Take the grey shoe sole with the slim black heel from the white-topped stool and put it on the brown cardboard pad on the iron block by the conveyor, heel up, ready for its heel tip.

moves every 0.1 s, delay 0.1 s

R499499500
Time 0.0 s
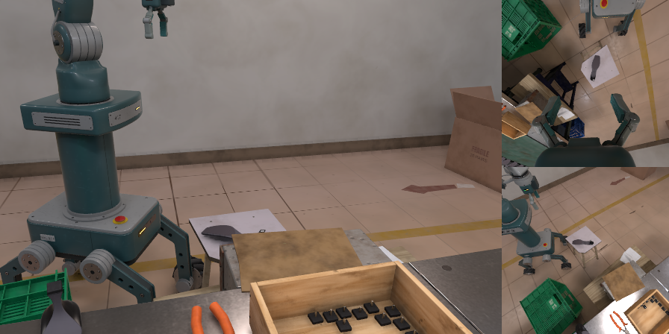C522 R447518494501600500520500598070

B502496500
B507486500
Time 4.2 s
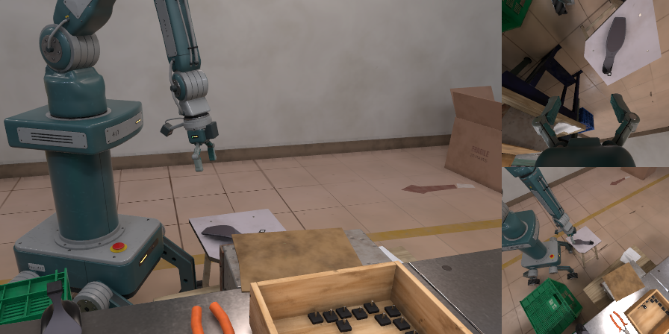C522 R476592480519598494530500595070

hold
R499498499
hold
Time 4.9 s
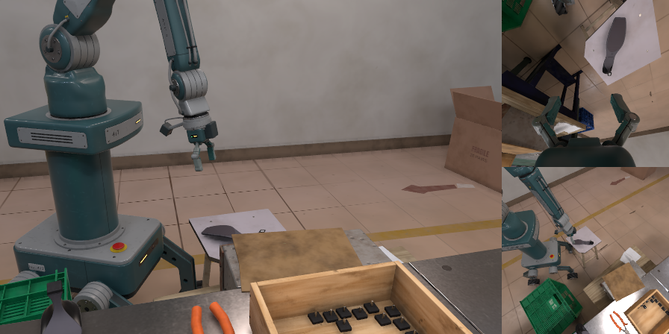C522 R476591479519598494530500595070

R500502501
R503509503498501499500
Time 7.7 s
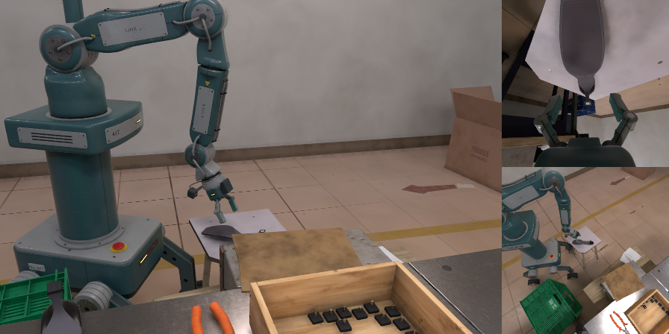C522 R490641503543588482540499592065

R508514495
R508514495
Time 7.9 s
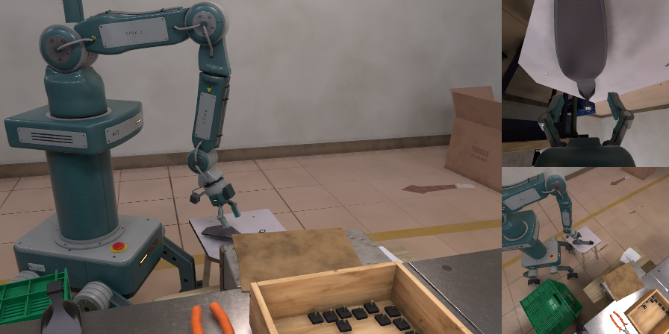C522 R491645502544588481540500592062

R507514496500500500496
R507514496
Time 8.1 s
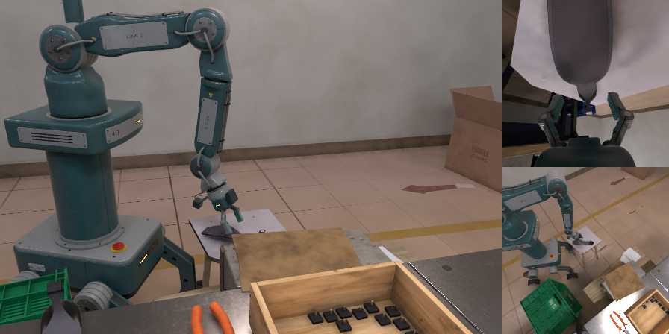C522 R493648501544588481540500592062

R507512496500499500497
R505510497
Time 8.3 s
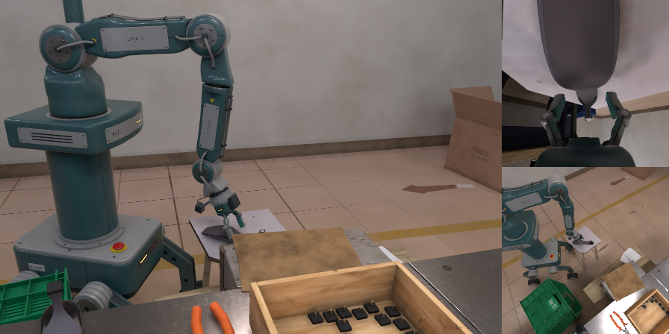C522 R495651500544588481540500592058

R504508497
R502504498
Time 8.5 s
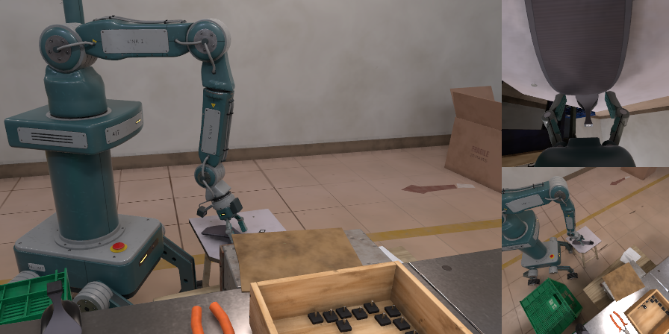C522 R496654500544588482539500592056

hold
hold
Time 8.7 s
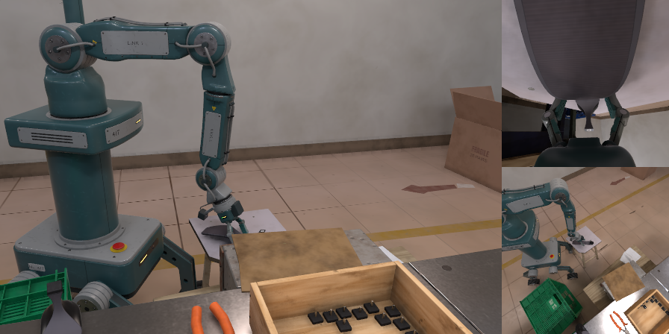C522 R497655499544588482539500592056

R500498500500500499484
R500498501500500500460
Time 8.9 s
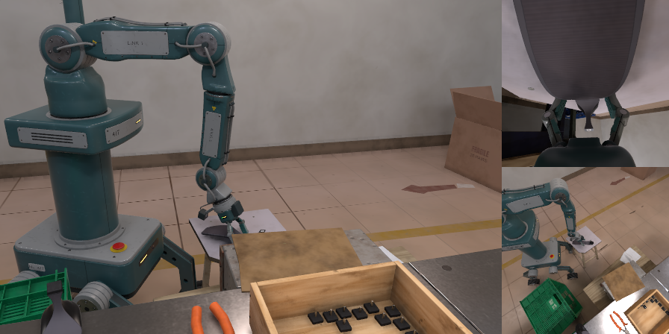C522 R497655499544588482539500592056

R499499501500500500460
R500498500500500500460
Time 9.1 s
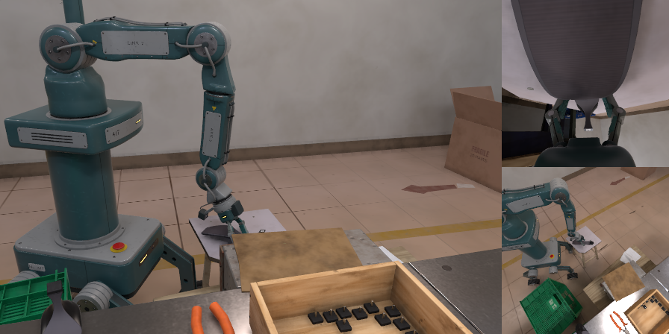C522 R497655500544588482539500592043

R499499499501500500490
R499499499501500500490
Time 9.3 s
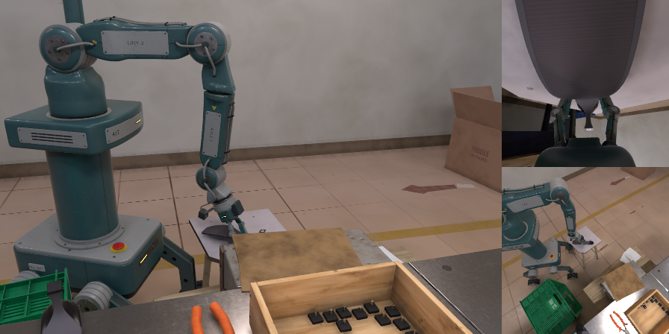C522 R497655500544588482539500592040

R499499499500501500490
hold
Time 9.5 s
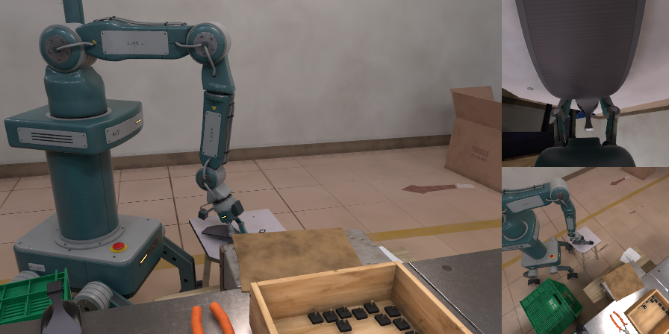C522 R497655499544588482539499592040

R499499500500500500500
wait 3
R499493499
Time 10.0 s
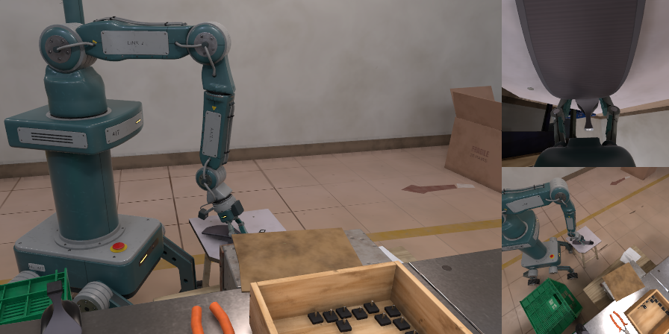C522 R497655499544588482539500592040

R499487498
R501482497
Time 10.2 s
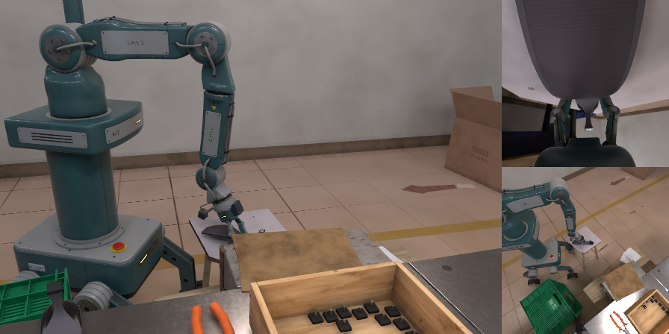C522 R497655499544588482539500592040

R501481497
R501479497
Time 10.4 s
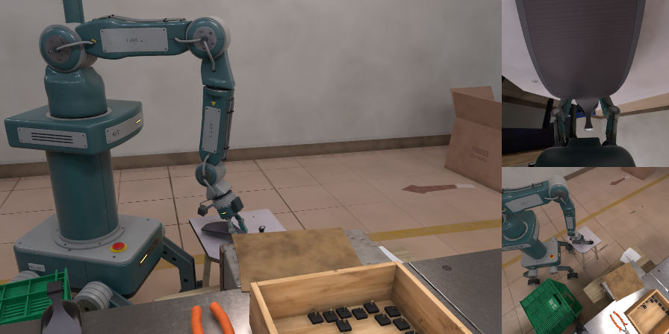C522 R497651499544588482539499592040

R501478497
R501478497
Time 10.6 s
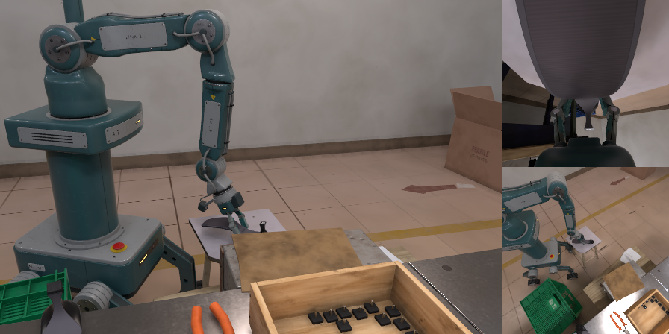C522 R497647498544588482539499592040

R501479497
R500482498
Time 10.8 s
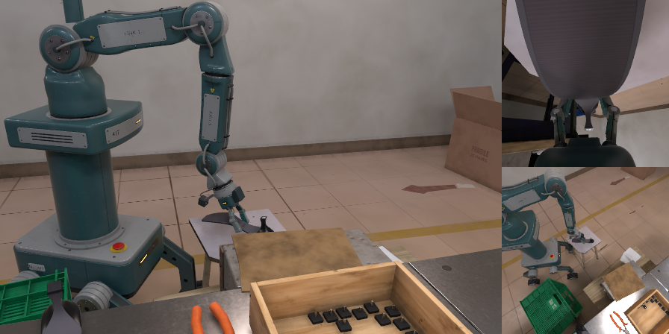C522 R498643498544588482539499592040

R500485498
R499491498
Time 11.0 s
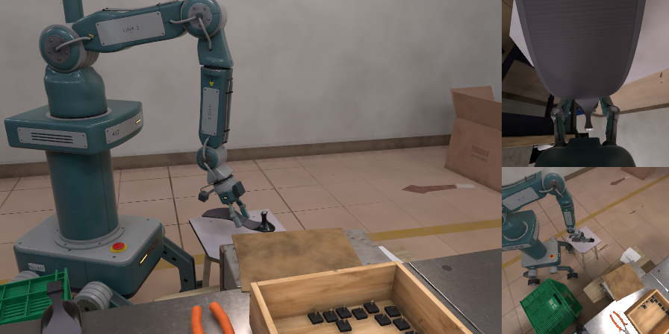C522 R498639497544588482539499592040

hold
hold
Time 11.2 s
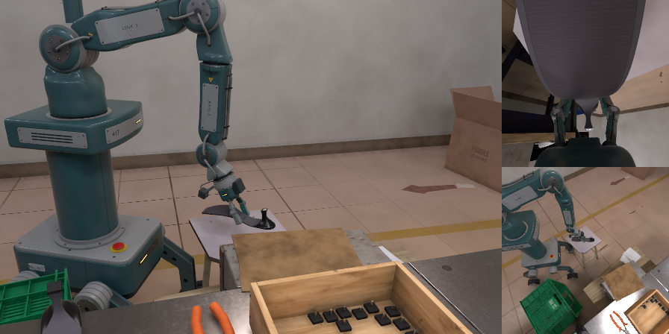C522 R498637497544588482539499592040

hold
R502492498
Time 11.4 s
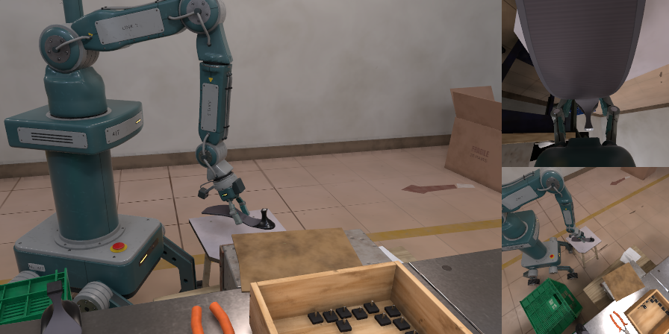C522 R498637497544588482539499592040

R504485495
R505481493
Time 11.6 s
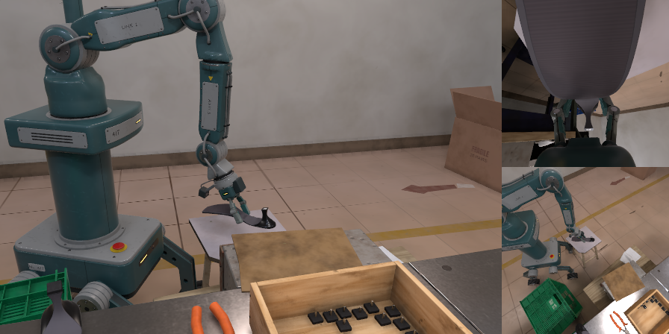C522 R499635496544588482539499592040

R504479493500499500500
R505477493499499500500
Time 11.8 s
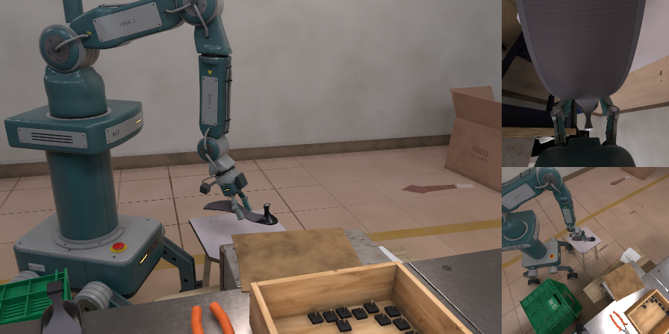C522 R500631495544588482539499592040

R505476492
R505474490
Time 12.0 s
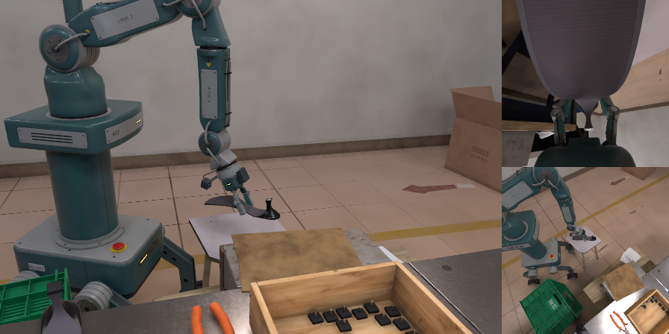C522 R501625493544588481538500592040

R504472489
R505471489500499500500
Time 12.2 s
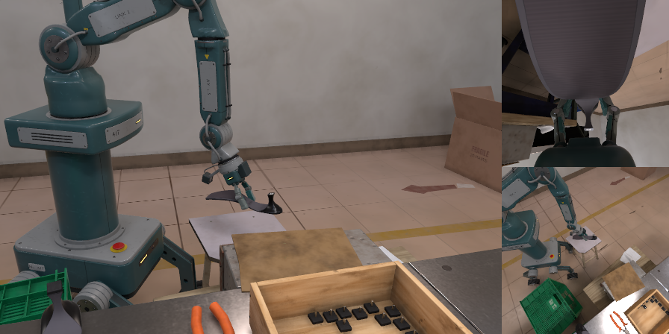C522 R502621491544588481538500592040

R506470490
R505469488499499500500
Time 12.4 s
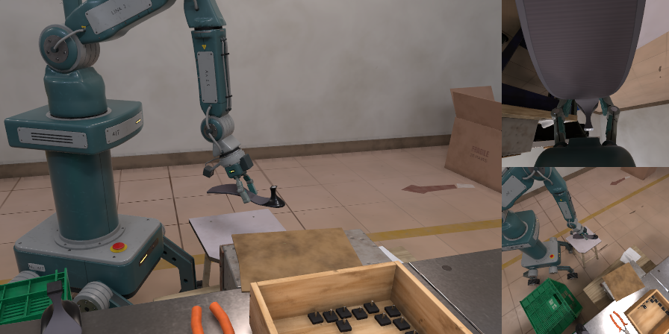C522 R503615489544588482538500593040

R504469486
R503469484
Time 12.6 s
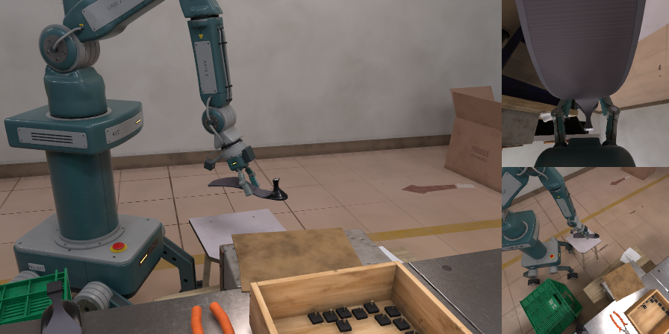C522 R504609487544588481537501593040

R503469483
R503469481
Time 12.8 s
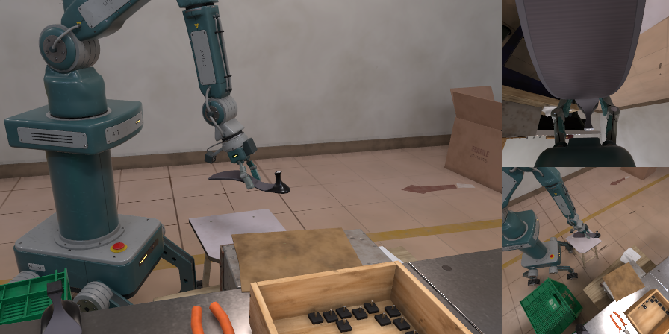C522 R505602483544588481537501593040

R503470478499500501500
R504472475
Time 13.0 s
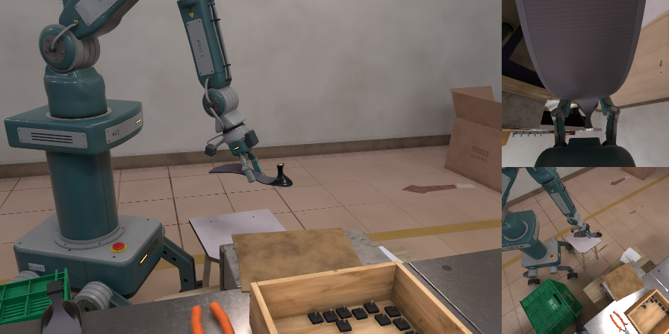C522 R506594478544588481537502593040

R505474472
R505475469
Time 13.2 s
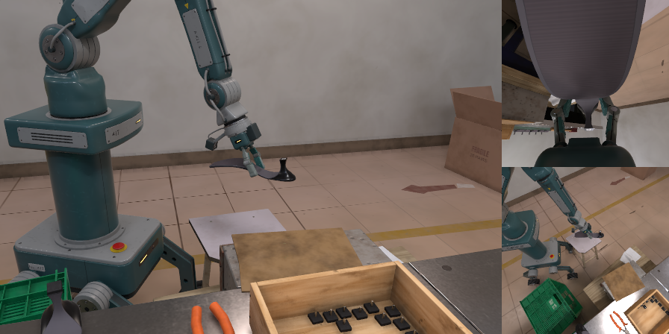C522 R507590473543588481537502593040

R505475468500501500500
R505477466500501501500
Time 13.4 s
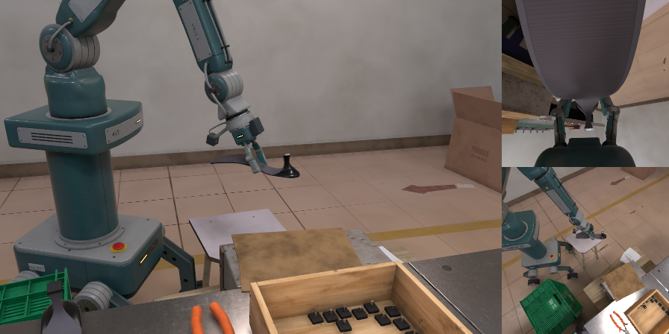C522 R508585467543588481537502593040

R504478463
R505480460
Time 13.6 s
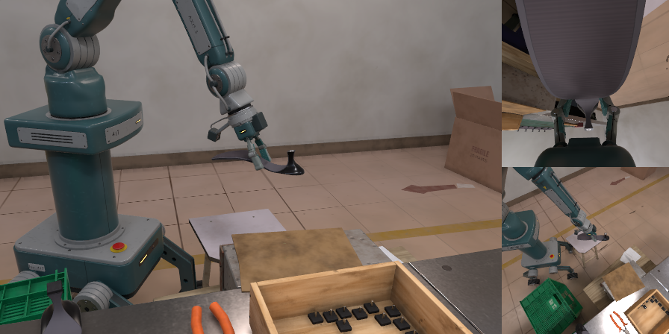C522 R510580459542588481537502593040

R506482458500501500500
R506484457
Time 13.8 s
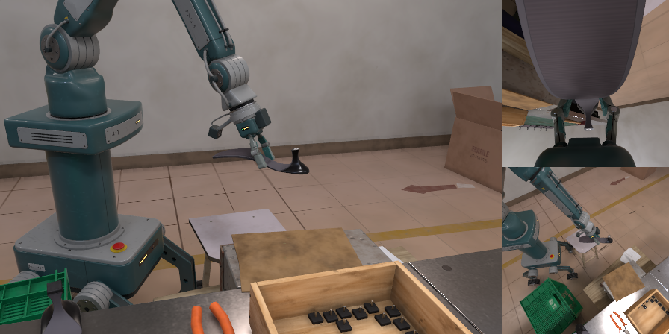C522 R511576450542589480538503593040

R506485455
R507487455
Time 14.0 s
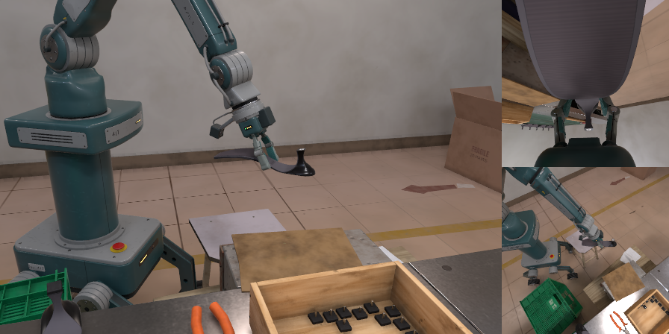C522 R513573441542589480538502592040

R508489456
R508490458
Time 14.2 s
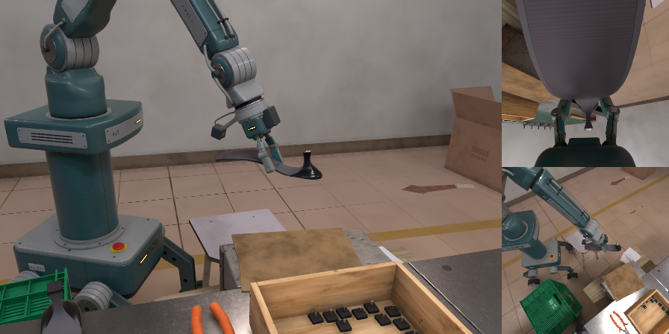C522 R515571431542589481538502592040

R509491459
R509494460500500499500
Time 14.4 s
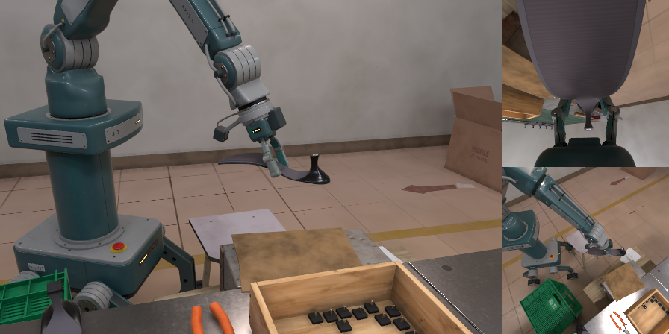C522 R516569422542589480538502592040

R509498462
R508500465501499499500
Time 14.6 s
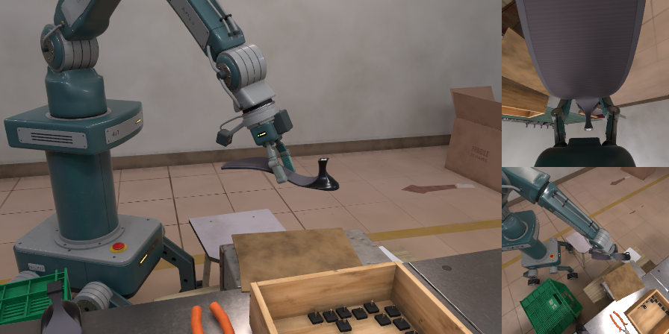C522 R519569414542589481538502592040

R507501468
R507502470500499499500
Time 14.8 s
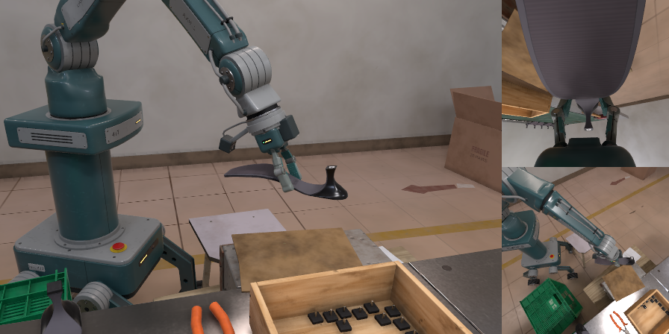C522 R520569406543589482537501593040

R507503472
R505504473500499499500
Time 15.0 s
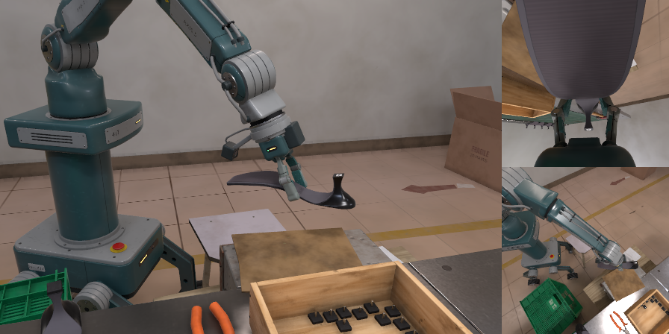C522 R522570400543589482537501593040

R504504475
R503504478500499499500
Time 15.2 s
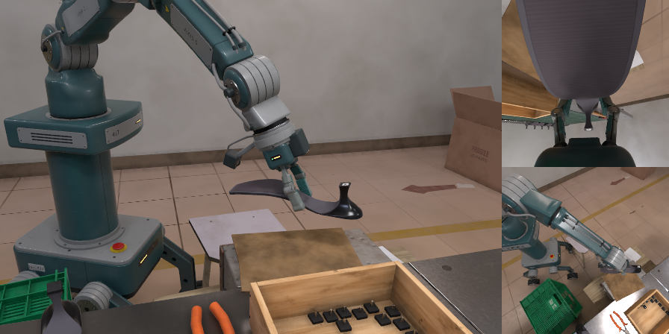C522 R523572394544588483536500593040

R502505481
R500505483500499499500
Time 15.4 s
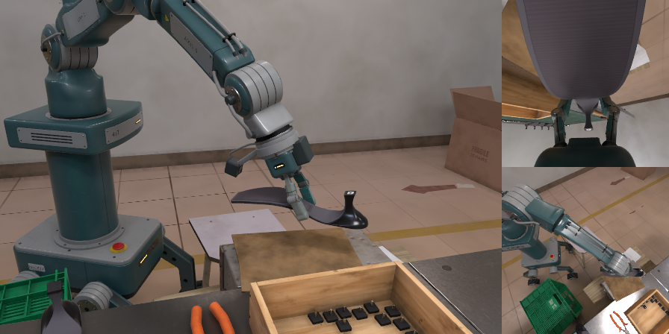C522 R524573389544588484535500594040

R500504485
R500503487
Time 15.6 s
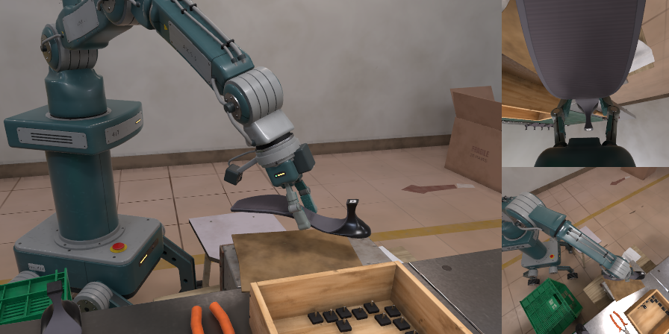C522 R524575385544588484535499594040

R500502489499499499500
R499500494
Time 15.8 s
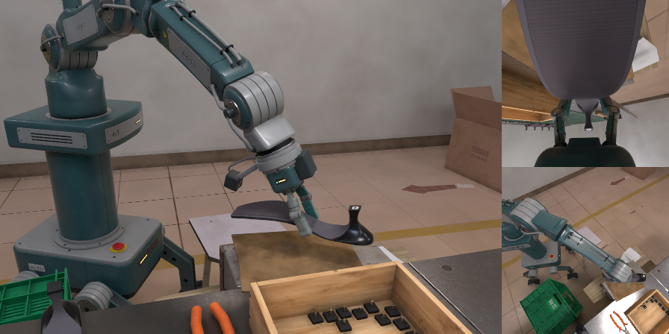C522 R524576382545588484534500594040

hold
hold
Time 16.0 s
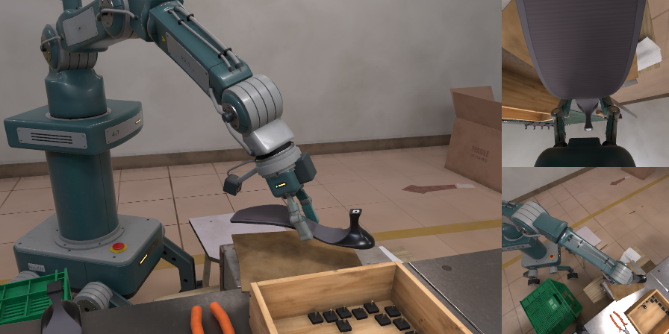C522 R524576381545588484534500594040

R500498501
hold
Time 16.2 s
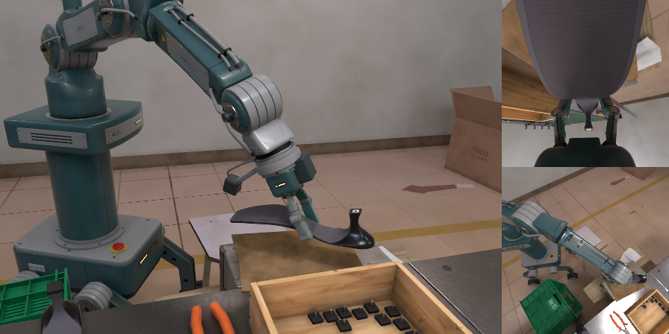C522 R524576381545588484534500594040

R499500501
R499505501500501500500
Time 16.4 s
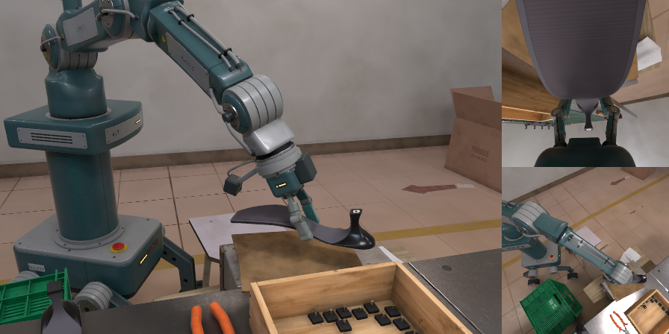C522 R525576381545588484534500594040

R499510501
R499512501500502500500
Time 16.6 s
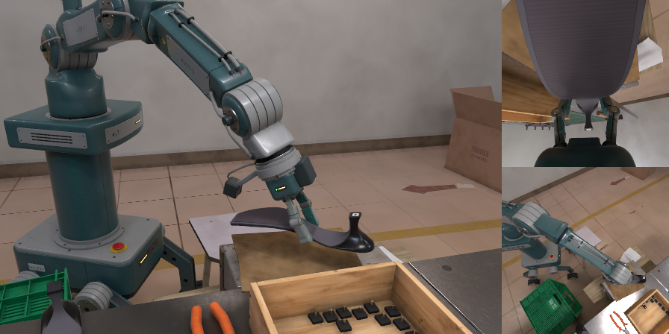C522 R524578381545588484535500594040

R498511501500502500500
R498511501
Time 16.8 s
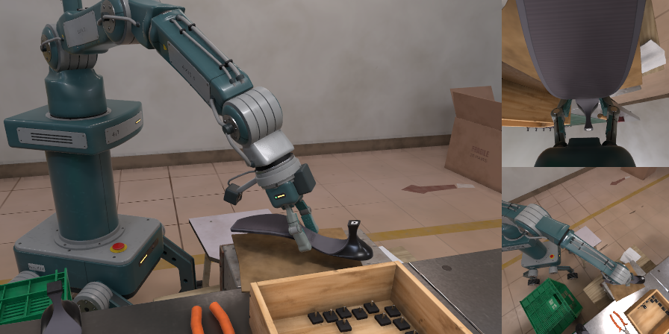C522 R524581381545588483536500593040

R498510501500501501500
R499507501500502500500
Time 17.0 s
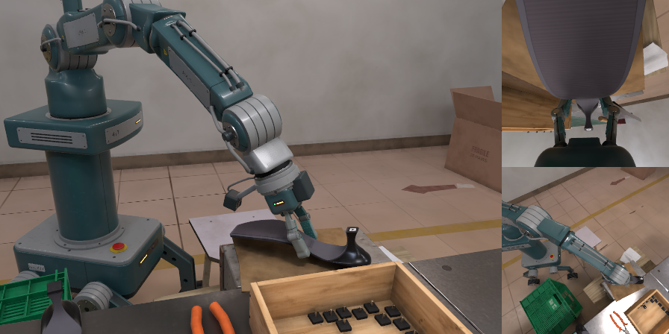C522 R524584381544588483536500593040

R499504502500501500500
R499504502
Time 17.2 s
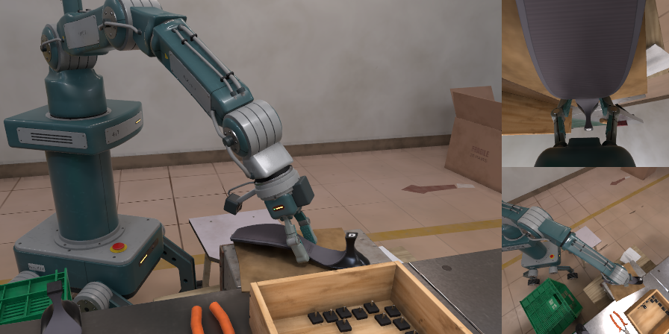C522 R524586381544588482538500593040

R499502501
R499501501
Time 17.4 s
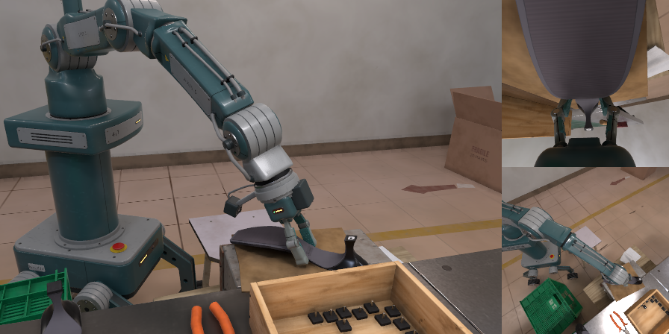C522 R524587381544588483538500593040

R499501501
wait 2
R499501501500500500530
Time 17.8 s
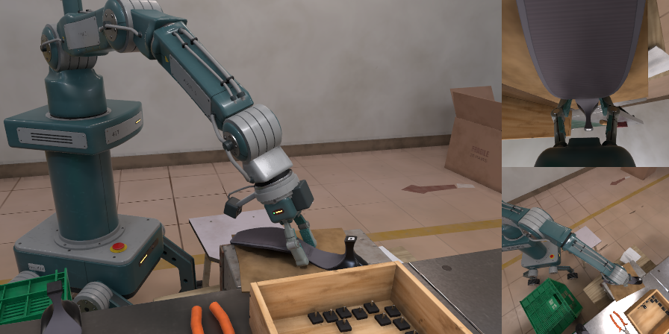C522 R524587381544588482537500593040

hold
hold
